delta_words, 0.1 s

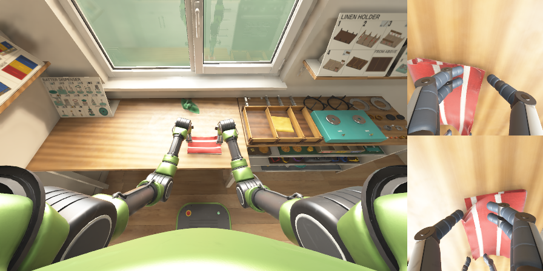R 106 826 487, -11 99 -7, -5 -7 -100, 42, tips 0 -30 145, 12 29 146, -12 29 146. L -99 840 507, 8 99 -7, -4 7 100, 43, tips 0 31 145, 12 -29 146, -12 -29 146. Base. Head 0 58. Camera 1646, 0 85 53, 100 0 0

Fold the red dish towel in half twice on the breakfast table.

R up 2 away 2 open 1t500500500i500501500m500500500 L up 1 open 1t500501500i500499500m500500500 B500500500
